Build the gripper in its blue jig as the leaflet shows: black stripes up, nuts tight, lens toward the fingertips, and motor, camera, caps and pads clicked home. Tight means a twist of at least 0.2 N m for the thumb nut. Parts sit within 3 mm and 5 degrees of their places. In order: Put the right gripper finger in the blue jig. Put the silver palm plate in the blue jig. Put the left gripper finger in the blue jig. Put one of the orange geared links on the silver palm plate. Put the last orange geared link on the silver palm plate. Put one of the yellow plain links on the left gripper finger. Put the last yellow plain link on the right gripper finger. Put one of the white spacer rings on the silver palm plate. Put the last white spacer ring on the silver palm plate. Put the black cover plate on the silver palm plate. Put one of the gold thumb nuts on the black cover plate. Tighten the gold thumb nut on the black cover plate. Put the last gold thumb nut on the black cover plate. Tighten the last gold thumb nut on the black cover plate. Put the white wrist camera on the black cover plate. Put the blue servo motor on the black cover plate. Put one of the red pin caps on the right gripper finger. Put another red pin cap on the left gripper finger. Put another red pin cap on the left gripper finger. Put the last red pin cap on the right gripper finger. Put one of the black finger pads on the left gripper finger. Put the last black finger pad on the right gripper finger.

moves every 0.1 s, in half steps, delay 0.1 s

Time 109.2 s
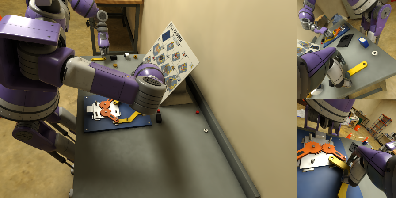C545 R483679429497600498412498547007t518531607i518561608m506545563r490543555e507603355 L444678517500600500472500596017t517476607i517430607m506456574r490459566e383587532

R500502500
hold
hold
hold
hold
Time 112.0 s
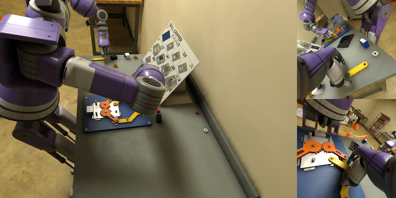C545 R484680428497600498414499552017t517525606i518569607m506543573r490540565e507603354 L445677517500600500472500596017t517476607i517430607m506456574r490459566e383587532

R545484458498552503500e485476425 L498510499
R552488451498564503500e480472419 L501510498
R558486450498572503500
R559488453498572503500
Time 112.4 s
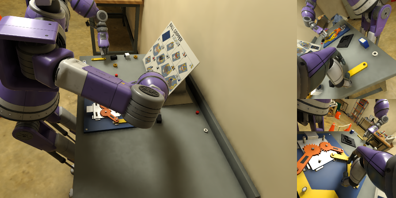C545 R494676419494600498443498582017t517525606i518569607m506544574r490540566e504597339 L444678517499600500472500596017t517476607i517430607m506456574r490459566e383587532

R565488454498576503500
R563490453499574504500e470468444
R564488452499576504500
R566488455499576504500
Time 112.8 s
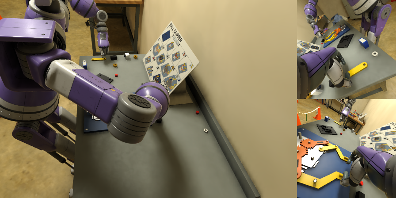C545 R510673407491600502505499600017t517525606i518569607m506544574r490540566e496590321 L444678517500600500472500596017t517476607i517430607m506456574r490459566e383587532

R567490461501574506500
R570488465501574506500
R568486467501574503500
R573484467501578503500
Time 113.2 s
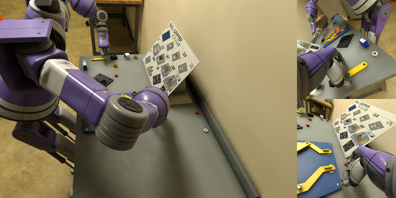C545 R523670401489599508552499586017t517525606i518569607m506544574r490540566e493587316 L444678517500600500472500596017t517476607i517430607m506456574r490459566e383587532

R576482467503578502500
R576484469503576502500
R575488471503578502500e506518509
R573490474502578501500e515514520
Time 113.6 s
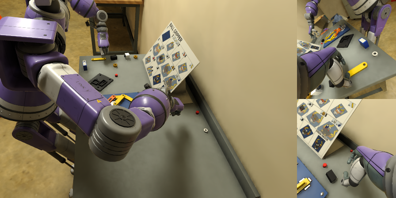C545 R542667393494599516593500536017t517525606i517569607m506544574r490540566e490593313 L444678517500600500472500596017t517476607i517430607m506456574r490459566e383587532

R572488476503576499500e523512527
R572486479503576499500
R573488482503576499500
R577490487503578499500 L500500500
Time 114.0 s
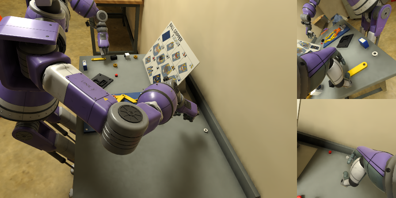C545 R558663389505598520598500479017t517525606i517569607m506544574r490540566e496596321 L444678517500600500472500596017t517476607i517430607m506456574r490459566e383587532

R578494492503576499500e543510575
R577492497503574499500e544506588
R576490498501574498500e542508598
R568496500501566498500e534512600
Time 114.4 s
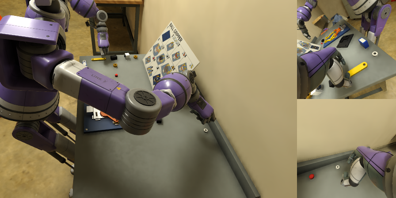C545 R576662387516597517571501430017t517525606i517569607m506544574r490540566e504598339 L444678517500600500472500596017t517476607i517430607m506456574r490459566e383587532

R557500502501556498500e524512596
R537508503498540499500
R519518503498524499500
R506516502500510500500
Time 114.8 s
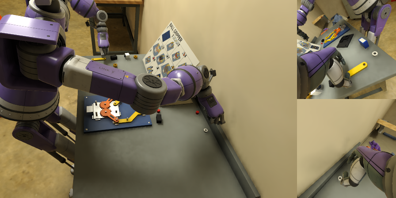C545 R585662387521597512548500412017t517525606i517569607m506544574r490540566e508599353 L444678517500600500472500596017t517476607i517430607m506456574r490459566e383587532

hold
hold
hold
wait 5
L499516504
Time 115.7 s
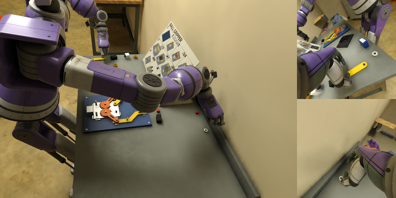C545 R585664387521597511546500411017t517525606i517569607m506544574r490540566e508601356 L444678517500600500472500596017t517476607i517430607m506456574r490459566e383587532

L498532506
L499534504
L501528503501500498500
L500522500
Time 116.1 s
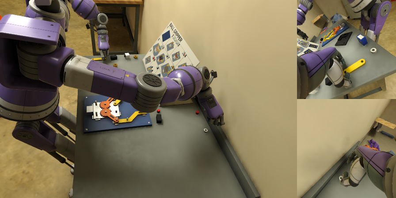C545 R586664387521597511546500411017t517525606i517569607m506544574r490540566e508601356 L444684518500600500472500596017t517476607i517430607m506456574r490459566e388588534

L500514500
L500508500
L500504500
hold
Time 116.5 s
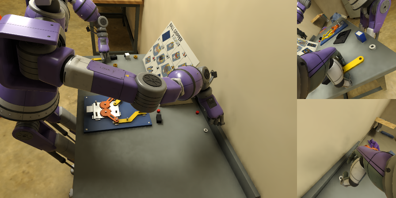C545 R585664387521597511546500411017t517525606i517569607m506544574r490540566e508601356 L444687518500600500472500596017t517476607i517430607m506456574r490459566e389588534

hold
Lt500497499i500502500
Lt501495499i501505500
hold
Li501505500
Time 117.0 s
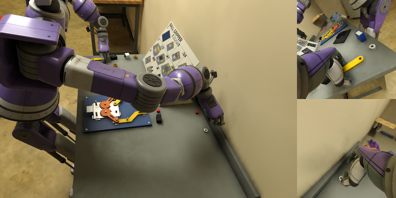C545 R585664387521597511546500411017t517525606i517569607m506544574r490540566e508601356 L444687518500600500472500596011t517472606i518434607m506456574r490459566e389588534

Li500505500
Lt500499500
Lt500498500i500505500
Lt500500499i501501499
Lt500496498i501504497m500500498r500500498
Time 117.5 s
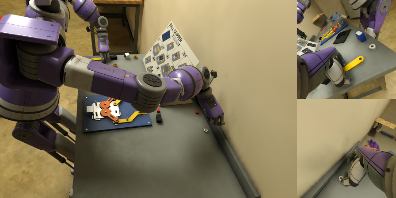C545 R585664387521597511546500411017t517525606i517569607m506544574r490540566e508601356 L444687518500600500472500596008t518470606i518438608m506456574r490459566e389588534

Lt500492497i501507496m500500497r500500497
Lm500500497
Lt501491497i502510496m500500497r500500497
Lm500500497r500500497
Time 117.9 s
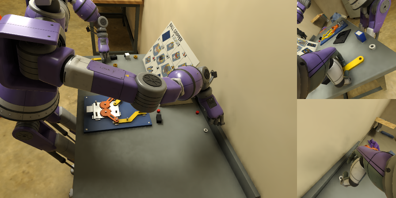C545 R585664387521597511546500411017t517525606i517569607m506544574r490540566e508601356 L444687518500600500472500596007t518469606i518438608m506456571r490459563e389588534

Lm500500497
Lm500500497r500500497
hold
Lm500500497r500499497
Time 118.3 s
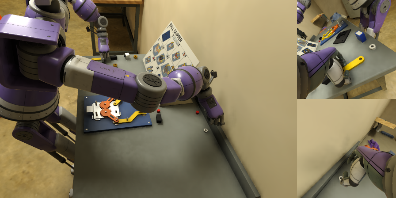C545 R585664387521597512546500411017t517525606i517569607m506544574r490540566e508601356 L444687518500600500472500596007t518469606i519438608m506456567r490459560e389588534

hold
Lm500500497r500499498
hold
L500500500
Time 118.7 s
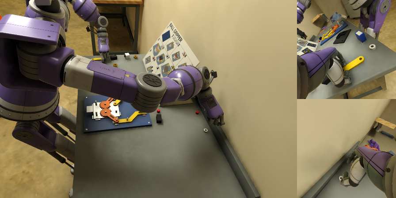C545 R585664387521597511546500411017t517525606i517569607m506544574r490540566e508601356 L444687518500600500472500596007t518469606i519438608m506456564r490458557e389588534

L502496501m500499499r500499499
L502488501
L500482500
L500476500
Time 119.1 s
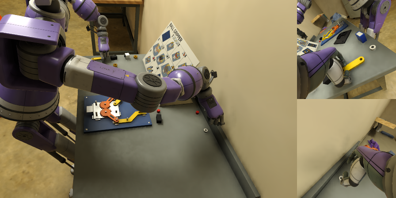C545 R586664387521597511546500411017t517525606i517569607m506544574r490540566e508601356 L444685518500600500472500596007t518469607i519439608m506455563r490457556e388588534

L500474500
L500484500
hold
L500500500
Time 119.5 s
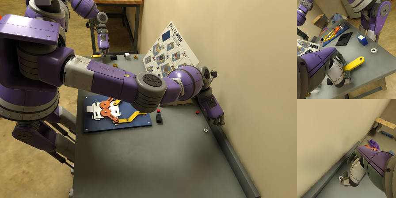C545 R585664387521597511546500411017t517525606i517569607m506544574r490540566e508601356 L444681518500600500472500596007t518469607i519439608m506455563r490457556e385587533

hold
L501498498
L506492484500502500500
L511486469500506500500
L520488446499512502500
L526492426499516502500
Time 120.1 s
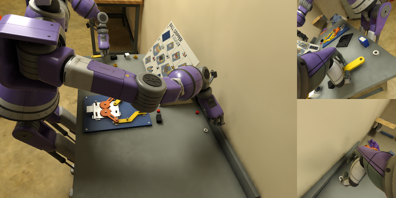C545 R585664387521597511546500411017t517525606i517569607m506544574r490540566e508601356 L446679513500600500476500597007t518469607i519439608m506455563r490457556e387587534

L530496409500520500500
L533500401500522500500
L537498399500522500500
L541494400498522499500
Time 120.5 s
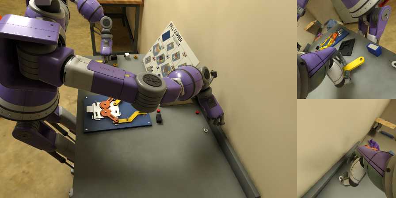C545 R585664387521597511546500411017t517525606i517569607m506544574r490540566e508601356 L452679496499600500489500599007t518469607i519439608m506455563r490457556e396588536

L538492400497522501500
L533492401500522500500
L535492401500522500500e610516490
L538492400500522500500
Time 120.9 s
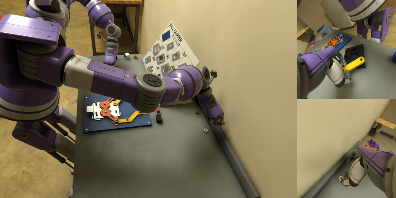C545 R585664387521597511546500411017t517525606i517569607m506544574r490540566e508601356 L461677471499600500508500600007t518469607i519439608m506455563r490457556e423593537

L541494400500522500500
L541494400497520501500
L540496401497520501500e614514442
R499500502 L536496404500522500500e608510433
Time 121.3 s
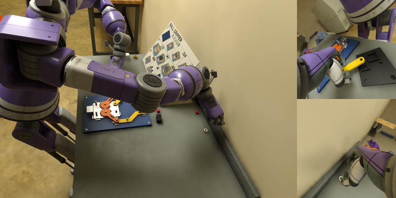C545 R586664387521597511546500411017t517525606i517569607m506544574r490540566e508601356 L470676451499600500523500597007t518469607i519439608m506455563r490457556e444597530

L537496402500522500500e601510426
L539496403498522499500
L539492399498522499500
L536492396500522500500
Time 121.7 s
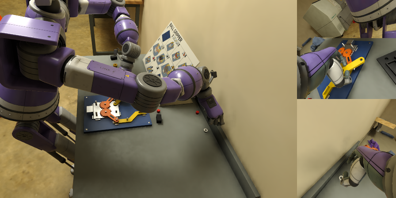C545 R585664387521597511546500411017t517525606i517569607m506544574r490540566e508601356 L479675430498600501539500592007t518469607i519439608m506455563r490457556e467600513

L536496394500522500500e567512393
L535498398500520500500e555510393
L530500412498518499500e538512405
R500500500 L521506430498516499500
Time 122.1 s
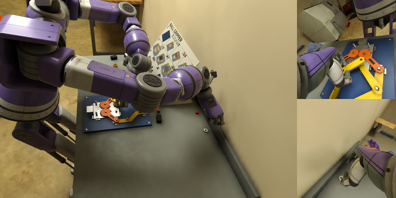C545 R585664387521597511546500411017t517525606i517569607m506544574r490540566e508601356 L487674407498600501554500584007t518469607i519439608m506455563r490457556e482603490

L514512451499510497500
L507518476501504498500
L504512491
L499504497
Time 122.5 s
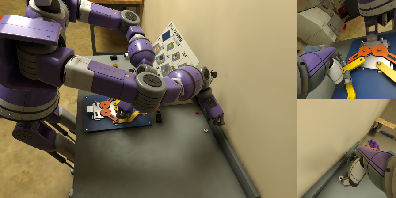C545 R585664387521597511546500411017t517525606i517569607m506544574r490540566e508601356 L490677395498600502560500580007t518469607i519439608m506455563r490457556e485606477

L500500500498500499500
hold
hold
L500500500503498502500
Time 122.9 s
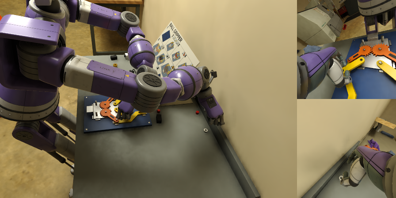C545 R585664387521597511546500411017t517525606i517569607m506544574r490540566e508601356 L490677395498600501561500579007t518469607i519439608m506455563r490457556e485607477

L500500500505498503500
L498502499503498502500
L498504499
L498506499
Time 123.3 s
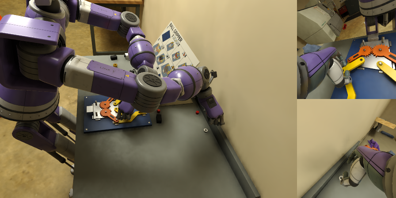C545 R585664387521597511546500411017t517525606i517569607m506544574r490540566e508601356 L490677395497600503560499580007t518469607i519439608m506455563r490457556e485606476

L498504499
L498504499
L501502498
L503502499
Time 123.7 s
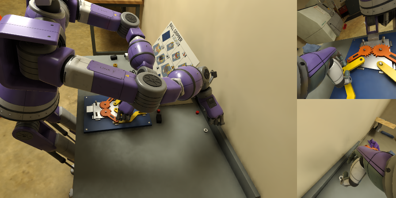C545 R585664387521597511546500411017t517525606i517569607m506544574r490540566e508601356 L490678395497600503559499580007t518469607i519439608m506455563r490457556e485607476

L502502501
hold
L499502502
L500504500
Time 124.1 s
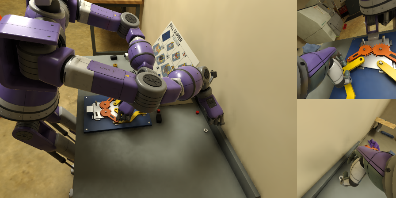C545 R585664387521597511546500411017t517525606i517569607m506544574r490540566e508601356 L490679395497600503560499580007t518469607i519439608m506455563r490457556e485607476

hold
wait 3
Lt502491495
hold
hold
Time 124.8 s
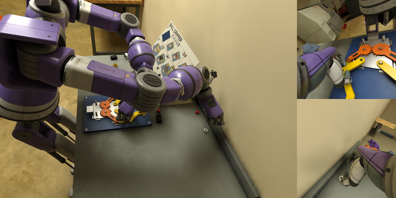C545 R585664387521597511546500411017t517525606i517569607m506544574r490540566e508601356 L490679395497600503560499580007t518469607i519439608m506455563r490457556e485608476

L500506500
L501512503
L501512503
L500510500
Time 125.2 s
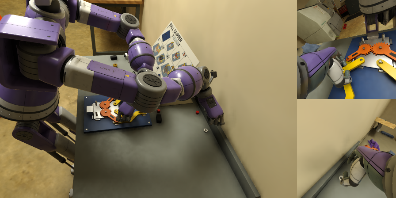C545 R585664387521597512546500411017t517525606i517569607m506544574r490540566e508601356 L490681395497600503560499580007t519469606i519438608m506455563r490457556e485609475

L500506500
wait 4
Lt500496498i500505498
Lt500501500i500501500
L500498500i500499500
L500496500t500502500i500498500
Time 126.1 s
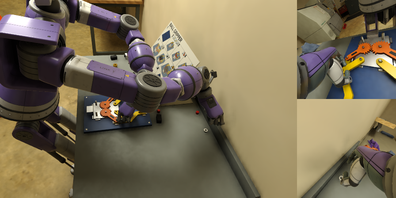C545 R585664387521597511546500411017t517525606i517569607m506544574r490540566e508601356 L490682395497600503560499580008t519469606i519438609m506455563r490457556e484609475

Lt500503501i500497500
Lt500503500i500497500
Lt499505500i499494499m500501504r500501504
Li499496499m500501506r500501505
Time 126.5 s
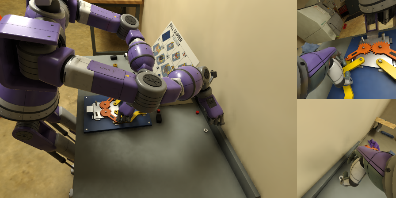C545 R585664387521597511546500411017t517525606i517569607m506544574r490540566e508601356 L490681395497600503559499580013t519472607i519434609m506455563r490457556e484609475

Lt499502500m500500506r500501506
R500502500 L499498502m500500506r500501505
R499512502 L499484509500496500500m500500505r500501505
R498526503 L497470519500490500500m500501504r500501504e500474532
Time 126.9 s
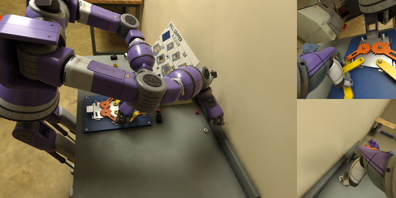C545 R585664387521597512546500411017t517525606i517569607m506544574r490540566e508601356 L490681395497600503559499581017t517475607i518431608m506456571r490459563e484609476

R501548503 L495464540500482500500m500500503e495466557
R502564501 L494462559500474500500e483464578
R500554500 L493460575499468502500i499500500m500500501e472462595
R500534500 L492456584499466502500e461458601
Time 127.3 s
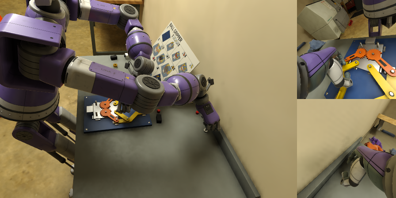C545 R585675388521597511546501411017t517525606i517569607m506544574r490540566e507606359 L489672405497600503545499589017t517475607i518431608m506456574r490460566e483602487

R498520499 L488464581500468500500e453464594
L489472570500472500500e453470577
L490492547500480500500
L495506525500488500500
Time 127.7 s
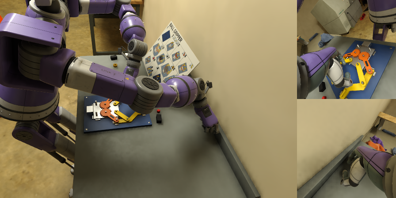C545 R585678388521597511546500411017t517525606i517569607m506544574r490540566e506608361 L486665422497600501524500597016t517475607i517431608m506456574r490460566e473594508

L499508512
hold
L500500500
hold
R500502500
R497514501
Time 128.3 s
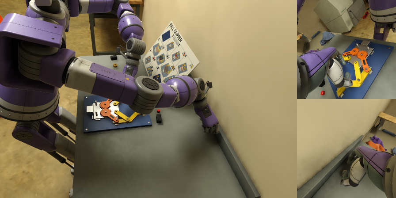C545 R585678388521597511546500411017t517525606i517569607m506544574r490540566e506608361 L486666424496600501520500598016t517475607i517431608m506456574r490460566e470594511

R494528501
R494532501
R497528501
R500520500
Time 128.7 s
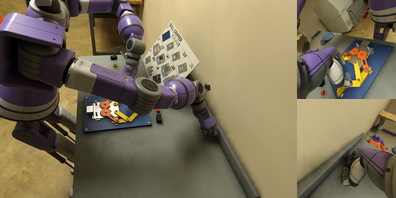C545 R585683388521597511546500411017t517525606i517569607m506544574r490540566e506611362 L486666424496600501520500598016t517475607i517431608m506456574r490460566e470594511

R500514500
R499508502
R498506499
hold
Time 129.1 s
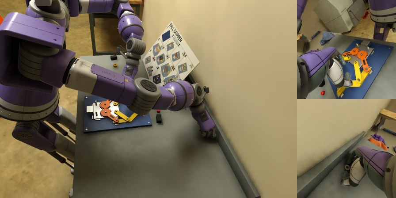C545 R584687388521597512546500411017t517525606i517569607m506544574r490540566e505613364 L486666424497600501520500598016t517475607i517431608m506456574r490460566e470594511

hold
Rt500505500i500495500
hold
hold
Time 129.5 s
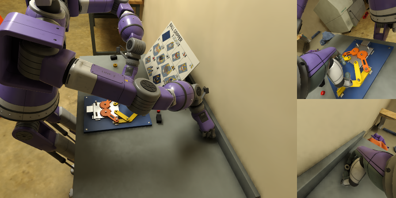C545 R584687388521597512546500411014t517526606i517567607m506544574r490540566e505613364 L486666424497600501520500598016t517475607i517431608m506456574r490460566e470594511

Ri500495500
hold
Rt500502500i500495500
Rt500503500i500495500
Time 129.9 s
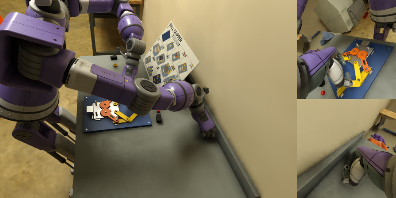C545 R584687388521597512546500411008t517530606i518562608m506544574r490540566e505613364 L486666424496600501520500598016t517475607i517431608m506456574r490460566e470594511

hold
Rt501500500i500499499
Rt501503498i501497497m500500498r500500498
Rt501506497i501494496m500500497r500500497
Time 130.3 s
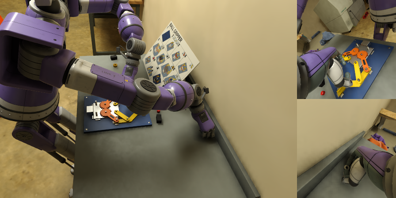C545 R584687387521597511546500411006t518531606i518560608m506544574r490540566e505613364 L486666424497600501520500598016t517475607i517431608m506456574r490460566e470594511

R502498501t500506497m500500497
R500494500t500503499i501495498m500500497r500500497
R500490500t499500500i500497499m500500497r500500497
R501484498m500500497
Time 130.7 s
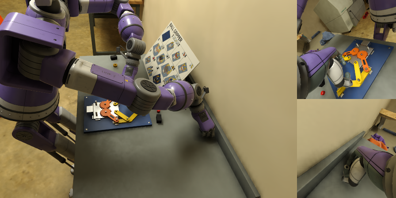C545 R584686387521597511546500411005t518532606i518560608m506544570r490540561e505613363 L486666424497600501520500598016t517475607i517431608m506456574r490460566e470594511

R500480500t499500499m500500497r500500497
R500478500t500503499i501495499m500500497r500501498
R500482500
R500490500
